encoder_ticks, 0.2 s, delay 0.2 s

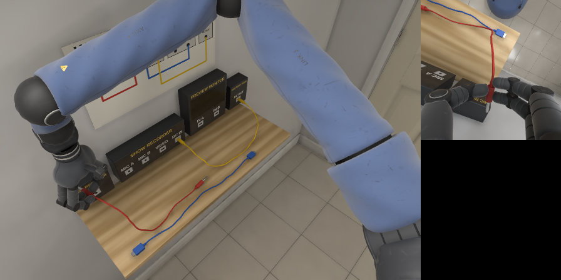R joints -55 141 51 103 -69 21 69, 781 -297 178, 3 0 -100, 17 99 0, 6, tips 0 -16 158, 15 12 160, -15 13 160. Torso joints 709. Base. Camera 351 42 850, 17 -67 -72, -97 -25 0
1423,3649,2633,3225,1262,2283,2832,6,0,-16,158,15,12,160,-15,13,160,709,0,0,2048

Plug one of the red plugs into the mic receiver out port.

1392,3632,2622,3235,1282,2246,2933,0,0,-6,152,15,4,156,-15,4,156,709,0,0,2048
